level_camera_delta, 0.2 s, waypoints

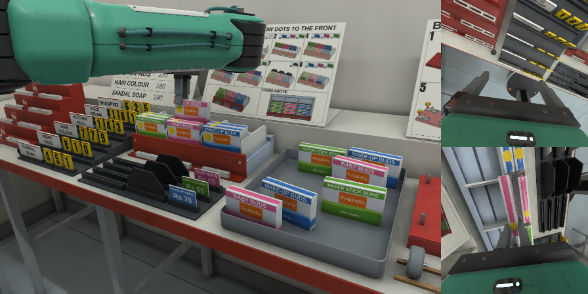R -126 232 955, -10 98 -16, -52 -19 -83, 18. L -585 124 996, 0 100 0, 95 0 -33, 110. Base. Camera 1226, -2 38 93, 100 5 0

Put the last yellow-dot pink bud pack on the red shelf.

R500521499500500500496 L500500500 B500500500
